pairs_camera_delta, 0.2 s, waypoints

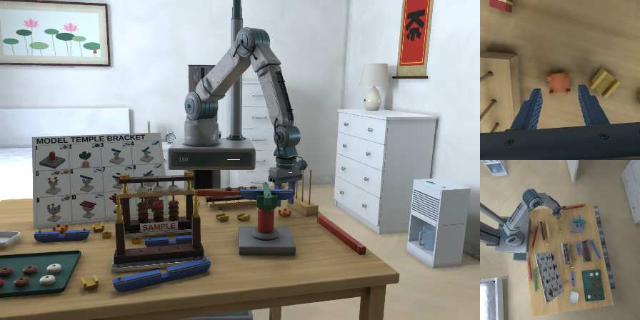R 151 141 1345, -1 98 20, -82 10 -56, 46. Base. Camera 1217, 1 -98 -20

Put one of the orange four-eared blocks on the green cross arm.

position x=+1 y=+8 z=+1 rotation rx=-0.1 ry=+0.1 rz=-0.1 grip=+3 | base forward=+0 left=+0 turn_left=+0.0
